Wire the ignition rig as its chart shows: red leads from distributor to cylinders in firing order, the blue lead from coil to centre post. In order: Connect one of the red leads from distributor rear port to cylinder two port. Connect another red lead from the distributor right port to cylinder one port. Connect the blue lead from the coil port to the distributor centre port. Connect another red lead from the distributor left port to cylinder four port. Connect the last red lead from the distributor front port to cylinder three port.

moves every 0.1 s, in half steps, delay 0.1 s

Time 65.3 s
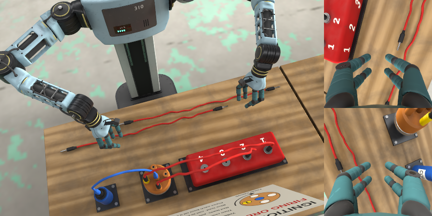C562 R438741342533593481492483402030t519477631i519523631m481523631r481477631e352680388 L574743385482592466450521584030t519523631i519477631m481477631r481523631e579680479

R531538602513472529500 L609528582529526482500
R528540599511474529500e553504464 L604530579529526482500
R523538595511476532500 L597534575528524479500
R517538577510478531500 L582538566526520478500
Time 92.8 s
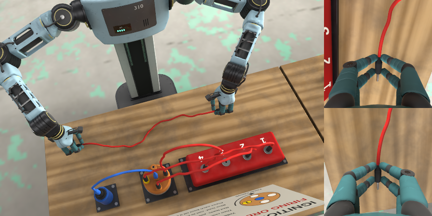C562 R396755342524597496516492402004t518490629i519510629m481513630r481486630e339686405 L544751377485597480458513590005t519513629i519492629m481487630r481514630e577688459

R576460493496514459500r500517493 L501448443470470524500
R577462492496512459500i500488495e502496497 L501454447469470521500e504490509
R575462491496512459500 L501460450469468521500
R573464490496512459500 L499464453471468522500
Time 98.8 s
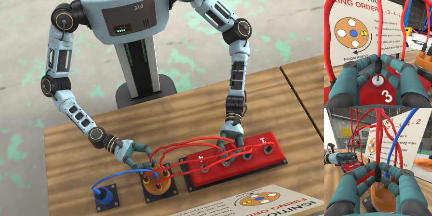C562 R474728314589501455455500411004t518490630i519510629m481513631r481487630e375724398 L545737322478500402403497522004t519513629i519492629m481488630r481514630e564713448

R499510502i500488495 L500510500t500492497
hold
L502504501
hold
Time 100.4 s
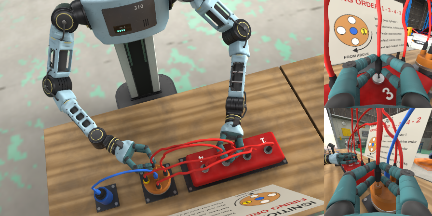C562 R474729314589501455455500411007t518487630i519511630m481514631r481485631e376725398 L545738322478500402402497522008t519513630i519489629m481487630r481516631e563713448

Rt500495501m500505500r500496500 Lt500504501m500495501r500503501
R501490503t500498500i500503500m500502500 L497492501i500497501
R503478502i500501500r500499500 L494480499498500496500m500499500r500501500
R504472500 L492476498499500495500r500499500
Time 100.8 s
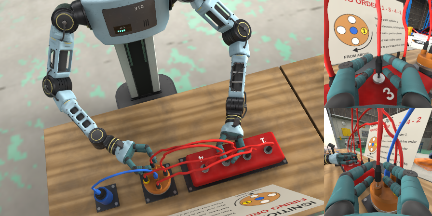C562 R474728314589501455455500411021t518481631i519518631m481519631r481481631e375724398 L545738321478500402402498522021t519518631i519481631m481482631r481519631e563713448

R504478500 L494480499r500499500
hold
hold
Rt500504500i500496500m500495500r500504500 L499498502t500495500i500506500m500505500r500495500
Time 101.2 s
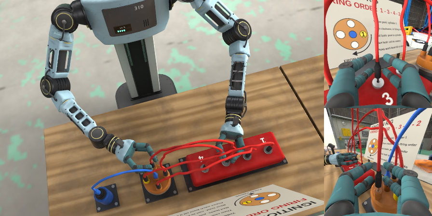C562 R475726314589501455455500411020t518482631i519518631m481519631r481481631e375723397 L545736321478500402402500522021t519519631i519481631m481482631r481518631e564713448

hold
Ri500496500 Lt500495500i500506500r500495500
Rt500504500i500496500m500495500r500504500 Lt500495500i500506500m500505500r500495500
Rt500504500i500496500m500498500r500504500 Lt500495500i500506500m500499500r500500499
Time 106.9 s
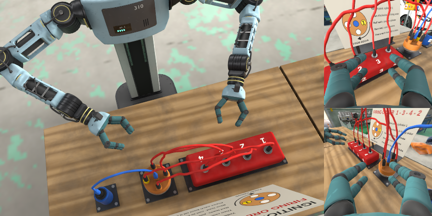C562 R452715334583538458455499411049t518467631i519532631m481533631r481467631e343685399 L547725352480537409402500521049t519533631i519467631m481467631r481533631e576697476

hold
hold
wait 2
R501500503
hold
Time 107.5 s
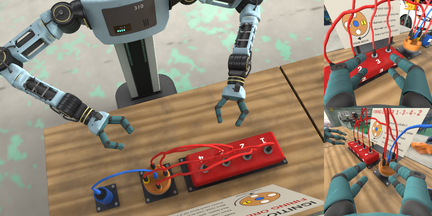C562 R452715334583538458455499411049t518467631i519533631m481533631r481467631e343685399 L547725352480537409402500522049t519533631i519467631m481467631r481533631e576696476

hold
R501500503
hold
hold
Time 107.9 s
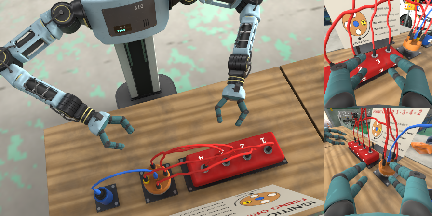C562 R453715334583538458455500411049t518467631i519533631m481533631r481467631e343685399 L547725352480537409402500522049t519533631i519467631m481467631r481533631e576696476

hold
hold
hold
hold
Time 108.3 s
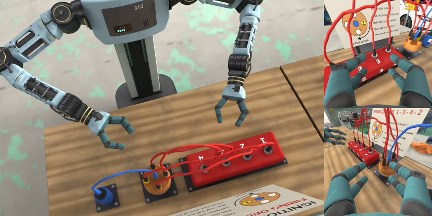C562 R453715334583538458455500411049t518467631i519533631m481533631r481467631e343685399 L547725352480537409402500522049t519533631i519467631m481467631r481533631e576696476

done
